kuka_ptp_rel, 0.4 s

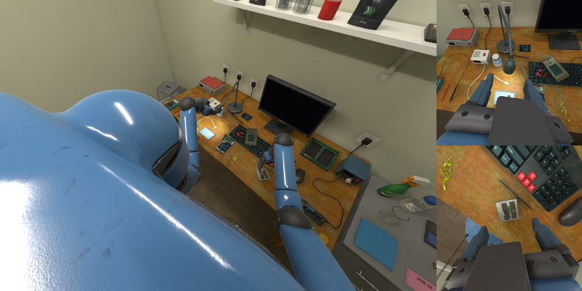R joints -36 40 57 0 -97 -18, 550 125 121, 0 0 -100, 80 -59 0, 94. L joints 48 18 108 28 -82 -47, 533 567 277, 76 15 -63, 0 -97 -24, 66. Torso joints 685. Camera 82 52 851, 41 41 -81, 71 -70 0

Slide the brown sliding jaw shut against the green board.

END
